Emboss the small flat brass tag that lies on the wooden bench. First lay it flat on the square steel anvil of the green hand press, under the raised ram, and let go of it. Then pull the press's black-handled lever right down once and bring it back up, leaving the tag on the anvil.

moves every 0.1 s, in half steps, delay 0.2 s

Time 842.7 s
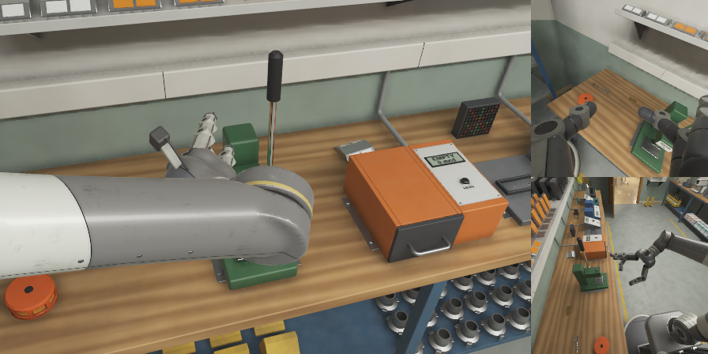C541 R467624390441548565565480573067t500451674i530625657m500541670r470625657e425563298

R471560584502466470500t500509497i500499501m500494499r500499501
R471560584504464470500t500512495i500495504m500490497r500495504
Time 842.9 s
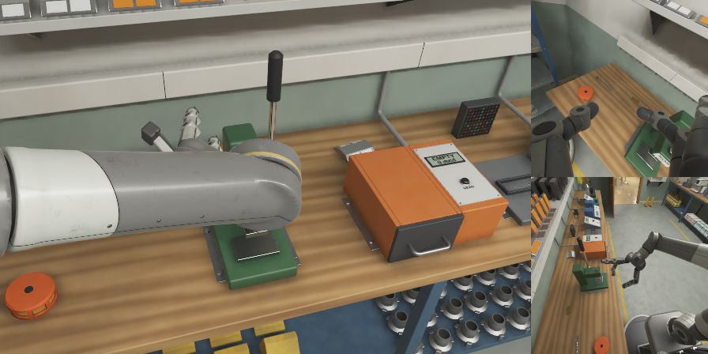C541 R463631399439554557553474581060t500453674i530624658m500536669r470624658e430563303

R472562582506464470500t500499498i500502498m500505501r500502498
R473562580509462469500t500496498m500510502
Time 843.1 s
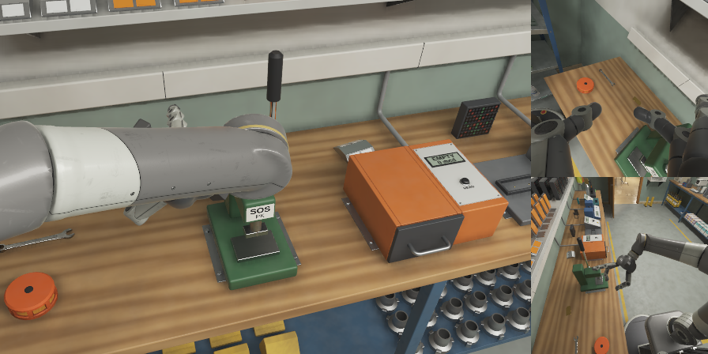C541 R460638408437561549538469587052t500459671i530623659m500534669r470623659e436564309

R475560577511462470500t500493498
R478560574514462469500t500495499
